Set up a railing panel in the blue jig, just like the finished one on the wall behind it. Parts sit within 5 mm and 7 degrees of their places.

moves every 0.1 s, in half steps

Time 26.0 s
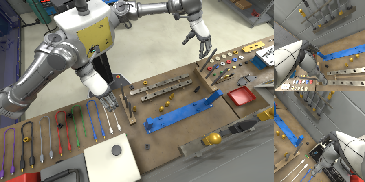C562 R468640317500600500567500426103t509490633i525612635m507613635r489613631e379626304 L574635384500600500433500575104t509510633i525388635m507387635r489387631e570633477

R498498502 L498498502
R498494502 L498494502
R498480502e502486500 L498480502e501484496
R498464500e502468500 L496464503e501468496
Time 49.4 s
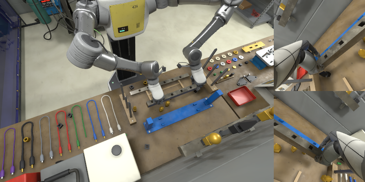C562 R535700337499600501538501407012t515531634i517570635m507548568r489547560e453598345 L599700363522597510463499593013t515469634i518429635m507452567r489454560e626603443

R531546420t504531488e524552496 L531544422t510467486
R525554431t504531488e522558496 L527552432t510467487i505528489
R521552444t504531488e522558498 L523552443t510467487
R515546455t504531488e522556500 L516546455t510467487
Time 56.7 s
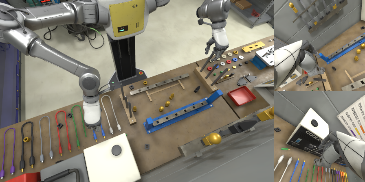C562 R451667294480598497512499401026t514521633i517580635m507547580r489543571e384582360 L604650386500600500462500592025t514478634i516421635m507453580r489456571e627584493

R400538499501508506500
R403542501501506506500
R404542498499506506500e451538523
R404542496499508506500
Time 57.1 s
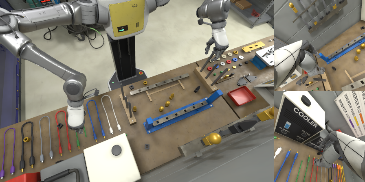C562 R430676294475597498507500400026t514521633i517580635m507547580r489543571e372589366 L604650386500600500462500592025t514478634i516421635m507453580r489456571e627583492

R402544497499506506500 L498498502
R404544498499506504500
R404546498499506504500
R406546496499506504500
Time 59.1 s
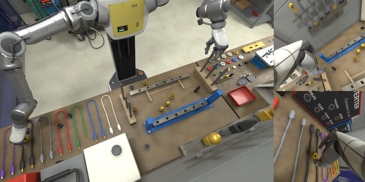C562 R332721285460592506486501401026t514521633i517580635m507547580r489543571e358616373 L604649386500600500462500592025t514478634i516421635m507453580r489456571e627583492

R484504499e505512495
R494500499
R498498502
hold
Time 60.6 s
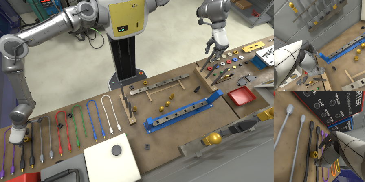C562 R328725285460591506486501401026t514521633i517580635m507547580r489543571e358619372 L604650386500600500462500592025t514478634i516421635m507453580r489456571e627584493

R490524502
R490520504
R493516505t500501500
R494510503t501504501i500496501
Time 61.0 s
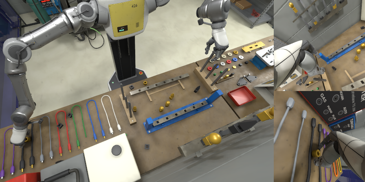C562 R326730285460591506486501401026t514521633i517580635m507547580r489543571e359624372 L604650386500600500462500592025t514478634i516421635m507453580r489456571e627584493

R496508503t501508501i499493501
Rt502510501i500490500
Rt502511500
Rt501504500i501492500
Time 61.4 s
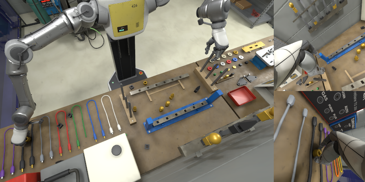C562 R325732285460591506486500401013t515530635i516572636m507547580r489543571e359626372 L604650386500600500462500592025t514478634i516421635m507453580r489456571e627584493

R501498504t500502499i500496499
Rt500506498i501491497m500500498r500500498
Rt501512497i502488496m500500496r500500497
R500498502t501513497i502488497r500500497
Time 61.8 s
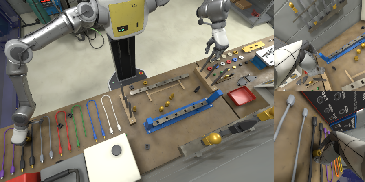C562 R325732285460591506486500401013t515530634i517570635m507547578r489544569e359626372 L604650386500600500462500592025t514478634i516421635m507453580r489456571e627584493

Rt501513496m500500497r500500497
Rt501513497m500500497r500500497
Rt501513497m500500497r500500497
R500494502t501512497m500500497r500500497
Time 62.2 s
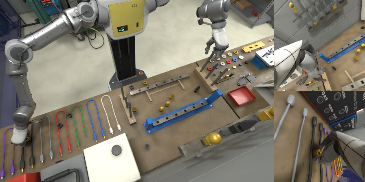C562 R325732285460591506486500401012t515530634i517570636m507547574r489544566e359626372 L604650386500600500462500592025t514478634i516421635m507453580r489456571e627584493

R505478503t501512497m500500497r500501497
R511458504
R529442505500498500500t501512497m500500497r500501497
R550432510500494500500
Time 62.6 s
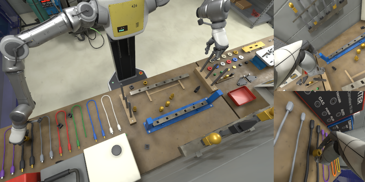C562 R327726285460591506486500401012t515530634i517570636m507547571r489545563e357619374 L604650386500600500462500592025t514478634i516421635m507453580r489456571e627584493

R569430512500492500500t501512497m500501497r500501498e493438516
R581434512500492500500e495446515
R589438511500492500500e498452513
R593440512502492500500e498460513
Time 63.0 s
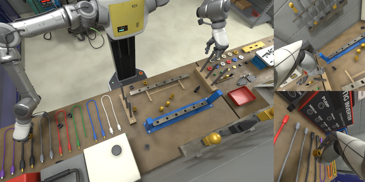C562 R345710287459591502493499400013t515530634i517570636m507548568r489546560e355606378 L604650386500600500462500592025t514478634i516421635m507453580r489456571e627584493

R595442512502490500500e498472511
R595444512502490500500e501476506
R595446512502490500500e504478501
R598448514502490500500e508482497
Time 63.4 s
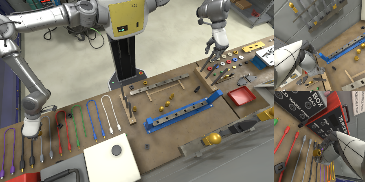C562 R363700289459591500499500400013t515530634i517570636m507548568r489546560e355600381 L604650386500600500462500592025t514478634i516421635m507453580r489456571e627583493

R599452511500490500500e511484492
R599452511500492500500
R601454511502492500500
R602456513502490500500
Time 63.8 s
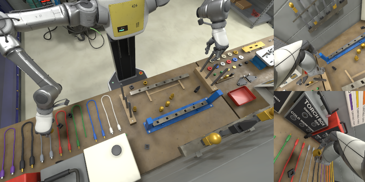C562 R387688291459591497507500400013t515530634i517570636m507548568r489546560e357597379 L604650386500600500462500592025t514478634i516421635m507453580r489456571e627584493

R603456511500488500500
R601458511500490500500
R601460511502490500500e538484463
R602462513502490500500e542482462
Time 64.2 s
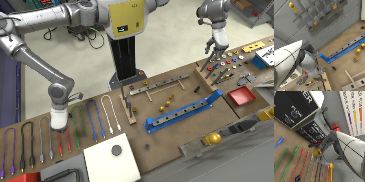C562 R409680293460591494515500401013t515530634i517570636m507548568r489546560e363595373 L604650386500600500462500592025t514478634i516421635m507453580r489456571e627584493

R604462513500490500500e548484459
R602464513500490500500e550486459
R601466511500490500500e556486458
R603470511500490500500e562486457
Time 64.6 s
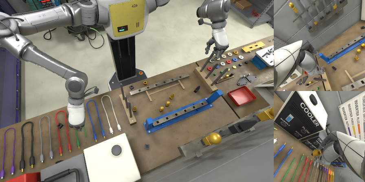C562 R429673294460591491522500402013t515530634i517570636m507548568r489546560e373591365 L605650386500600500462500592025t514478634i516421635m507453580r489456571e627584493

R603472511500490500500e564486459
R606474512500490500500e570490457
R606476512500490500500e574492459
R606480512500488498500e577488464
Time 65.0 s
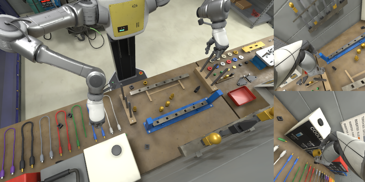C562 R455667296461591488530500405013t515530634i517570636m507548568r489546560e387589356 L605650386500600500462500592025t514478634i516421635m507453580r489456571e627584493

R604484514500488498500
R606486514500488500500
R606494514500488500500
R604500514500488498500e589502474
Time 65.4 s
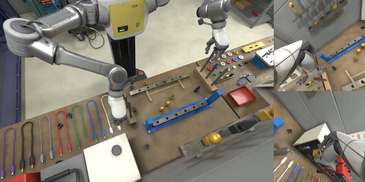C562 R479665298462591484538500408013t515530634i517570636m507548568r489546560e405588349 L605650386500600500462500592025t514478634i516421635m507453580r489456571e627584493

R604506516500488498500e590502478
R603510519500488498500e590510480
R601518519500488500500e588520483
R599526521500486500500e589526487
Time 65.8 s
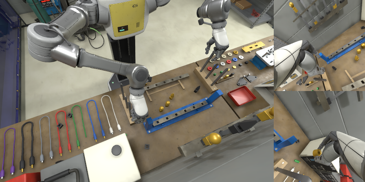C562 R502668302463591482546501411013t515530634i517570636m507548568r489546560e424589345 L605650386500600500462500592025t514478634i516421635m507453580r489456571e627584493

R595534522500486498500e583534490
R591542523498488498500e582542492
R585552524498488498500e581544496
R581560524500486498500e575550499
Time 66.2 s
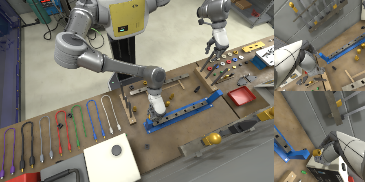C562 R523677306465591478554501416013t515530634i517570636m507548568r489546560e443597343 L605650386500600500462500592025t514478634i516421635m507453580r489456571e627584493

R575568526500486498500e571556502
R568574527500488498500e566560505
R562578528500488498500e562566508
R556582529498488498500e557568510
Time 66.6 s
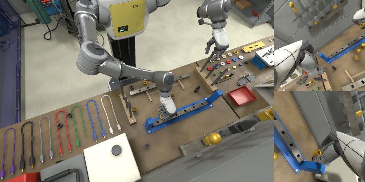C562 R540693311467591476562501421013t515530634i517570636m507548568r489546560e458609344 L605650386500600500462500592025t514478634i516421635m507453580r489456571e627584493

R548582528497488496500e549568512
R539578524499490496500
R530568519500492498500
R519556517500494498500
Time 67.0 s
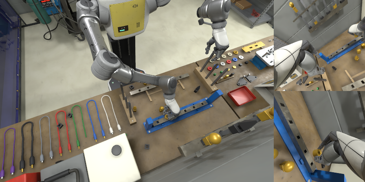C562 R550710317469591473567501426013t515530634i517570636m507548568r489546560e468622347 L605650386500600500462500592025t514478634i516421635m507453580r489456571e627584493

R513542514500494498500
R508528509
R503514506
hold
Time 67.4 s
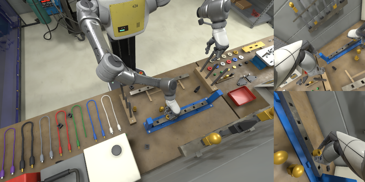C562 R553717319471591472569500428013t515530634i517570636m507548568r489546560e470628348 L605650386500600500462500592025t514478634i516421635m507453580r489456571e627584493

hold
hold
hold
R496498501
R494498499
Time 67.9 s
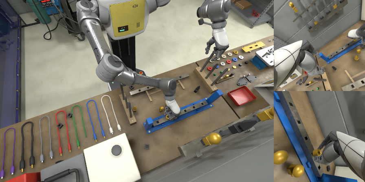C562 R553718319471591472569500428013t515530634i517570636m507548568r489546560e470628348 L605650386500600500462500592025t514478634i516421635m507453580r489456571e627584493

hold
R494498501
hold
hold
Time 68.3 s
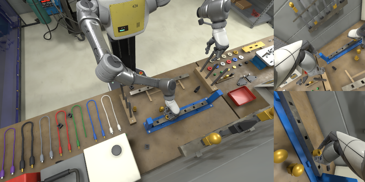C562 R552718318471592472569500428013t515530634i517570636m507548568r489546560e469628348 L605650386500600500462500592025t514478634i516421635m507453580r489456571e627584493

R498498500498502500500e509500505
R498502500496502499500e513500506
R500504502498502498500e507506505
R500508502498502498500
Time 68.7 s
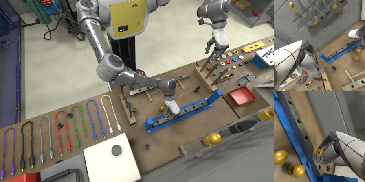C562 R552719318471591471568499427013t515530634i517570636m507548568r489546560e470628349 L605650386500600500462500592025t514478634i516421635m507453580r489456571e627584493

R498510502
R496506503
R496502501t504512497r500501500
hold
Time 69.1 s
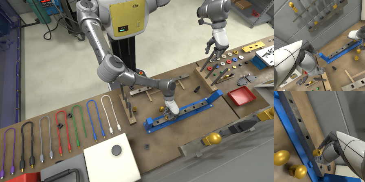C562 R552720318471591471568498427012t515531634i517570636m507548568r489546560e471630349 L605650386500600500462500592025t514478634i516421635m507453580r489456571e627584493

hold
Rt503509498i501491498
Rt501503499i500497499
Rt500499500i500501500
hold
Rt500499500i500501500
Rt500499500
Rt499497500i500503500
Rt499495500i500505500m500499503r500498503
Rm500499507r500499506
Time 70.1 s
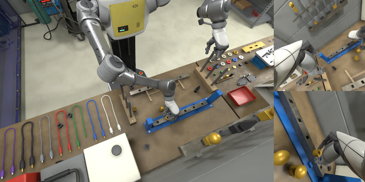C562 R552720318471591471568498427019t515526634i517575636m507548569r489546561e471630349 L605650386500600500462500592025t514478634i516421635m507453580r489456571e627584493

Rm500498508r500499506
Rm499500507r500499506
Rm499500505r500499505
Ri499500500r500499504
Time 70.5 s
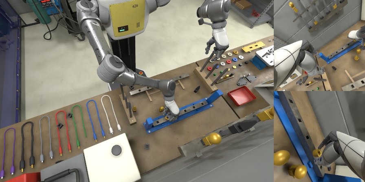C562 R552720318471591471568498427022t514524634i517578636m507547578r489544569e471630349 L605650386500600500462500592025t514478634i516421635m507453580r489456571e627584493

Rm500500502
R498496502
R503480508
R508460513
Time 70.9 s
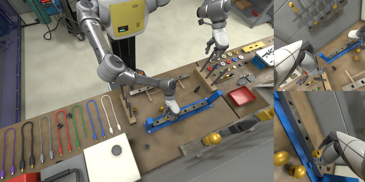C562 R553718319471591470568498427022t514524634i516578636m507547579r489544571e471629349 L605650386500600500462500592025t514478634i516421635m507453580r489456571e627584493

R506444513
R497436507500502500500t500499500i500501500e497456496
R479424494t499497500i500503500e482442489
R462414482502504500500e463436484
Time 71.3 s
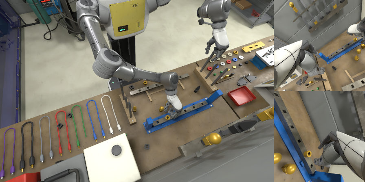C562 R551703319471591471567497426025t514522634i516580636m507547580r489544571e468619347 L605650386500600500462500592025t514478634i516421635m507453580r489456571e627583493

R447412473502506500500e448436483
R438416468502506500500e445438485
R433420467502508500500
R429422464502510500500
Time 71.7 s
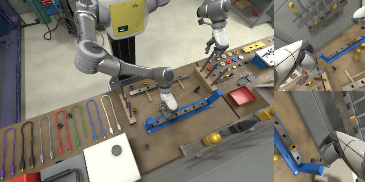C562 R538685312471592473563497423027t514521634i516581636m507547580r489544571e455605344 L605650386500600500462500592025t514478634i516421635m507453580r489456571e627584493

R423430465502512500500
R419434465502514500500e433454497
R415438466502514500500e433454501
R409442469502516500500e432460504
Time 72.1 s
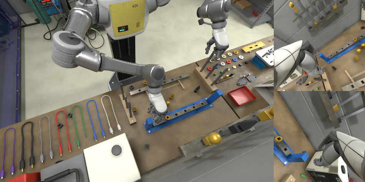C562 R523673306470592476556497418027t514521634i516581636m507547580r489544571e439595343 L605650386500600500462500592025t514478634i516421635m507453580r489456571e627584493

R406450472502520500500e430468506
R402458474504522499500e430474508
R397468479504526497500e429480510
R394478486502530498500e429484512
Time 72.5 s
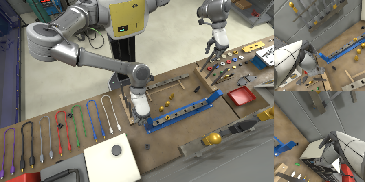C562 R499663300468593484540498408027t514521634i516581636m507547580r489544571e422588345 L605650386500600500462500592025t514478634i516421635m507453580r489456571e627584493

R391494492504532497500
R391506501503534495500
R392520507501536496500
R394528508501536496500e443512512
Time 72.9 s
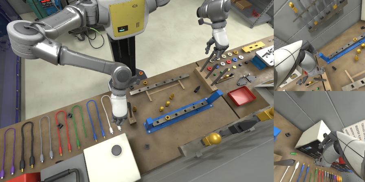C562 R476665301469595493515498401027t514521634i516581636m507547580r489544571e405588348 L605650386500600500462500592025t514478634i516421635m507453580r489456571e627584493

R397536512503536495500e446512513
R399542515502534498500e447518513
R401548515502532498500e448522515
R405550514501528496500
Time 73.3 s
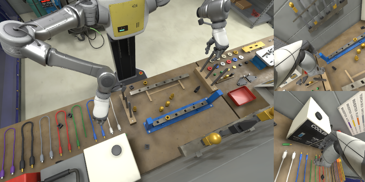C562 R455675304472596502490499400027t514521634i516581636m507547580r489544571e392592352 L605650386500600500462500592025t514478634i516421635m507453580r489456571e627584493

R405550514501526496500
R405550514500526498500
R405554512500524498500
R408554510500522498500e455520522
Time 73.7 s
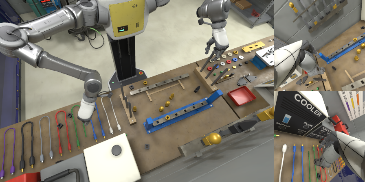C562 R434687307476597507472500404027t514521634i516581636m507547580r489544571e380598358 L605650386500600500462500592025t514478634i516421635m507453580r489456571e627584493

R408554508499520496500e459520523
R408554508499518496500e460520525
R408554508500516498500e458520528
R408552506498516498500e462518527
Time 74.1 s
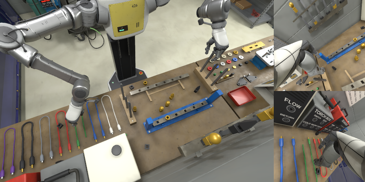C562 R414699308479597510459500409027t514521634i516581636m507547580r489544571e370601364 L605650386500600500462500592025t514478634i516421635m507453580r489456571e627584493

R405552502498514498500e466518526
R407550500498512498500e472516523
R407552500500512498500 L500498502
R408550498500510498500
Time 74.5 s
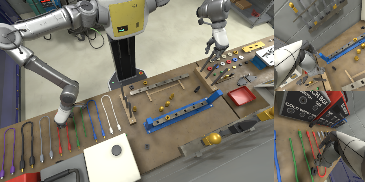C562 R394711308481598511451501413027t514521634i516581636m507547580r489544571e363605370 L605650386500600500462500592025t514478634i516421635m507453580r489456571e627584493

R412546497498508498500
R418540498498506500500
R431534498498504500500
R444526495498504500500
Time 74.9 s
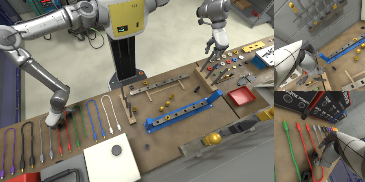C562 R377720307482598512447500415027t514521634i516581636m507547580r489544571e359608373 L605650386500600500462500592025t514478634i516421635m507453580r489456571e627584493

R461518497
R473512499
R486504500e502500498
R494500503e507498493
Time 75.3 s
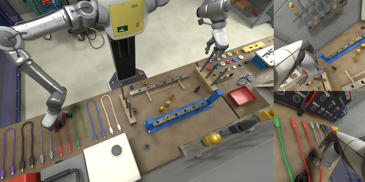C562 R372723307482598512446500416027t514521634i516581636m507547580r489544571e358610374 L605650386500600500462500592025t514478634i516421635m507453580r489456571e627584493

R500498502e502498498
Re502502498
hold
hold
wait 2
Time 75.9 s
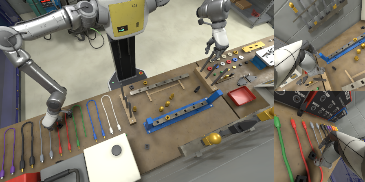C562 R372723307482598511446500416027t514521634i516581636m507547580r489544571e358609374 L605650386500600500462500592025t514478634i516421635m507453580r489456571e627584493

R503498504
hold
R503498504
hold
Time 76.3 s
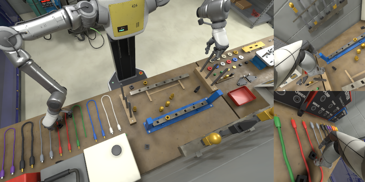C562 R373723307482598511446500416027t514521634i516581636m507547580r489544571e358609374 L605650386500600500462500592025t514478634i516421635m507453580r489456571e627584493

hold
hold
R499508504
R499520504
